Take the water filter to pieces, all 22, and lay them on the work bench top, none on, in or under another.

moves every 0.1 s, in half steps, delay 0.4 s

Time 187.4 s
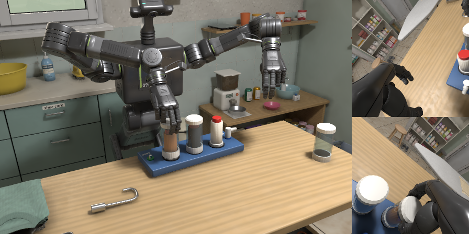C523 R492608487500600500547500412049t515512624i524576625m505576626r490543556l478541551e403540516 L573589517500600498509502600060t515490624i523416626m506416625r490460566l479461560e591548617

R499490503499448498500
R498490501499448498500
R496490502500454500500
R497500504503464501500
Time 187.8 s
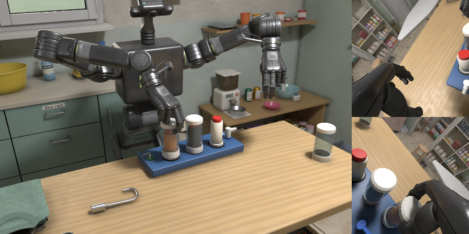C523 R492608488500600500576500434049t515512624i524576625m505576626r490543556l478541551e396546515 L573589517500600498509502600060t515490624i523416626m506416625r490460566l479461560e591548617

R499500503503480501500
R499500503
R497500504500498500500
R497498504
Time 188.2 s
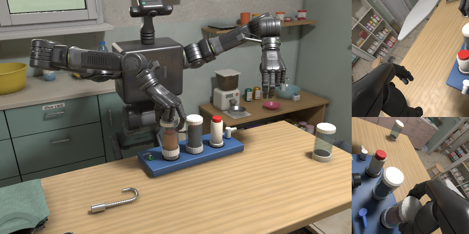C523 R491607488501600499593499463049t515512624i524576625m505576626r490543556l478541551e392552513 L573589517500600498509502600060t515490624i523416626m506416625r490460566l479461560e591548617

hold
R498494501
R498490501500504500500e502488504
R499484503500506500500
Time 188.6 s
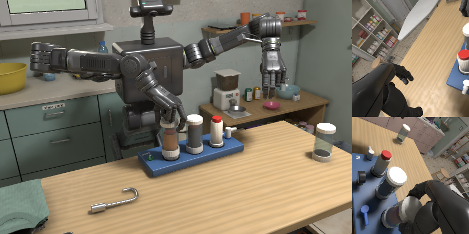C523 R491607488501600500595500469049t515512624i524576625m505576626r490543556l478541551e391554512 L573589517500600498509502600060t515490624i523416626m506416625r490460566l479461560e591548617

R499478503500508500500
R499476503500510500500
R498468501500512500500
R498462501500514500500
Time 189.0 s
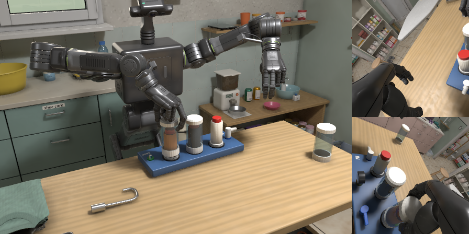C523 R491606488501600500595499467049t515512624i524576625m505576626r490543556l478541551e391553512 L573589517500600498509502600060t515490624i523416626m506416625r490460566l479461560e591548617

R497456499500516500500
R497454499498518501500
R498452501498520501500
R499452503500520500500e509466516
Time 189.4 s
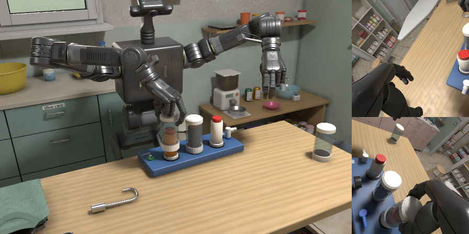C523 R492601488501600501592500461049t515512624i524576625m505576626r490543556l478541551e392550514 L573589517500600498509502600060t515490624i523416626m506416625r490460566l479461560e591548617

R499454503500518500500
R496454502500518500500 L496496502500502500500t500501500i500499500m500499500
R498452501500518500500 L491496500500506500500
R498454501500518500500 L483496498500512500500
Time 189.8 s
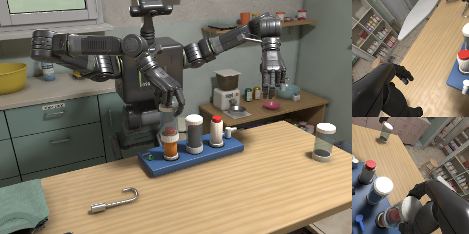C523 R492592488500600500586500449049t515512624i524576625m505576626r490543556l478541551e392545516 L573589517500600498509502600060t515490624i523416626m506416625r490460566l479461560e591548617

R498458501500516500500 L477496495500518500500t500501500i500499500m500499500
R497468495500514500500 L469498494500524500500t500502500i500498500m500499500
R493482479500512500500 L462496493500530500500
R490496460500512500500 L459494491500534500500m500498500
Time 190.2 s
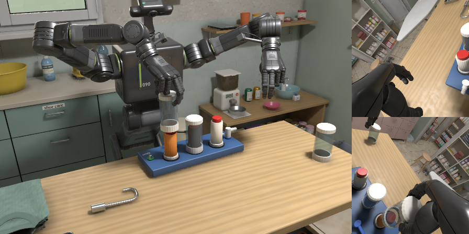C523 R492583488501600500579500438049t515512624i524576625m505576626r490543556l478541551e394539519 L572589517500600498512502599061t515491624i523415626m506415625r490460566l479461560e591548617

R486500441500512500500 L453494489500536500500
R489500429498514501500e519504492 L451496490500536500500t500501500i500499500e493502470
R490502419498518501500 L452496492498536501500
R492512413498520501500 L456498494498536501500t500502500i500498500m500499500
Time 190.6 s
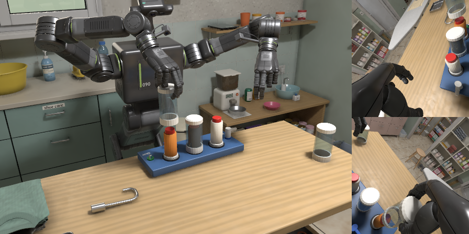C523 R491578485501600500572500431049t515512624i524576625m505576626r490543556l478541551e396536520 L566589515500600498530501595064t515493624i523414626m506414625r490460566l479461560e591549613

R492528413500518500500 L455500493500536500500
R493542415499516498500 L454500491500536500500t500502500m500498500
R491552421499514498500 L452498492500536500500
R493556424497514499500 L453496494500536500500i500499500e483502461
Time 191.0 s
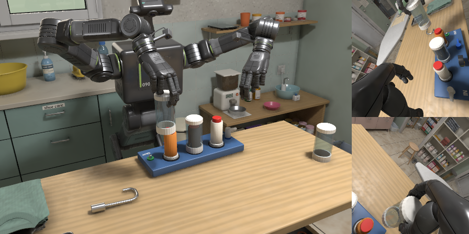C523 R489579470500600500564500424049t514512624i524576625m505576626r490543556l478541551e399538518 L557588513500600498553502585066t515493625i523413626m506413625r490460566l479461560e590550607

R496556429498514501500 L454496491500536500500t500501500
R497554431498514501500 L454498491500536500500t500502500i500498500m500499500
R498558428500514500500 L456498490500536500500
R498556433499512498500 L458496489500534500500m500498500
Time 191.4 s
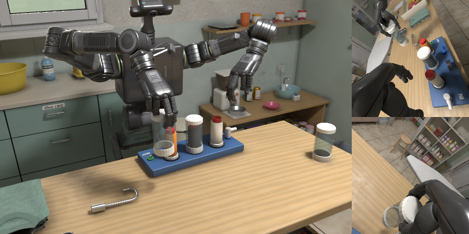C523 R488589452500600501556500417049t514512624i524576625m505576626r490543556l478541551e405543514 L548589511499600498573502569069t515495625i523412626m506411625r490460566l479461560e588552600

R500558445497510499500 L456496490500536500500
R501556463497508499500t503536491i497482496m501480493 L454500491500536500500t500501500i500499500e467506452
R498554483e519526492 L454502491500536500500m500499500
R497546495 L456504490500536500500t500502500i500498500m500499500
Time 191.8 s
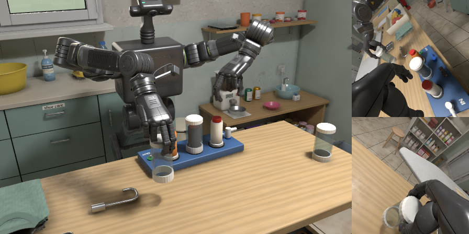C523 R487601437500600501547501412049t514512624i524576625m505576626r490543556l478541551e413551509 L540588509499600498588501548072t515497625i524410626m506410625r490460566l479461560e584553591

R500532500 L455502488498536501500
R501526502 L455508488500536500500m500498500
R501516502 L457506487500536500500
R499508503 L458506486500536500500t500501500i500499500
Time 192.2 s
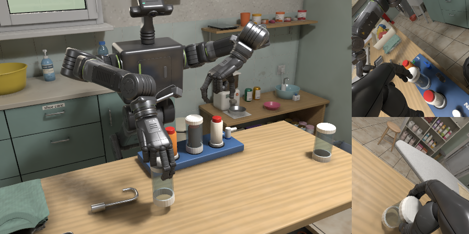C523 R487613430500600500543500410049t514512624i524576625m506576625r490543556l478541551e419559507 L531589506499600499597501525074t515497625i524409626m506409625r490460566l479461560e577554582

R499504503 L458506486500536500500
R500500504 L458506486500536500500t500502500i500498500m500499500
R500500504 L460508485500536500500
L466512487500536500500m500498500
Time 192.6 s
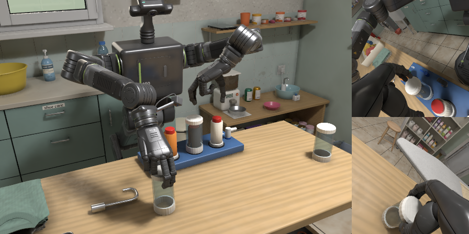C523 R487618430501600500543500410049t515512624i524576625m506576625r490543556l478541551e419561506 L522590503498600499600502499077t515499625i524408626m506407625r490460566l479461560e569556572

L469514489500534500500m500499500
L477516492499530498500t500501500i500499500m500498500
L488518500499526498500m500499500
L497518504500522500500t500502500i500498500m500499500
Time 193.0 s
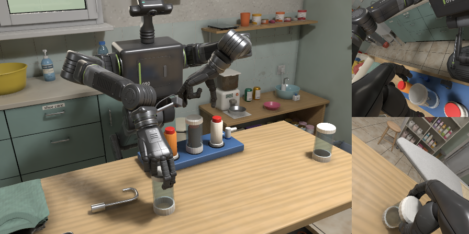C523 R487619430501600500543499410049t515512624i524576625m506576625r490543556l478541551e419561506 L514592500498600500597502474080t515501625i524406626m506406625r490460566l479461560e557559563

L501514506500516500500m500499500
Rt504536491m500481493 L500508504500510500500
hold
hold
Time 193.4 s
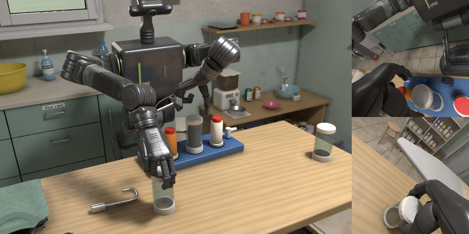C523 R487619430501600500543499410049t515512624i524576625m506576625r490543556l478541551e419561506 L511596498498600500589502455082t515502624i524405626m506404625r490460566l479461560e545562556

hold
hold
L502498504
Lt501499500m500501500
